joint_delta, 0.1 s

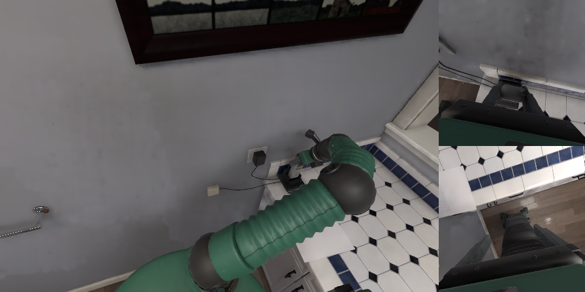R joints -36 3 5 120 0 57 42, 312 23 239, 0 0 -100, 0 -100 0, 110. L joints -1 51 -42 83 9 43 62, 515 543 144, -2 46 -89, 100 6 0, 47. Torso joints 745. Base. Head 77 46. Camera 52 81 820, 15 68 -72, 98 -22 0

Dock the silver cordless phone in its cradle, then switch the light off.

L499502501502501497501490
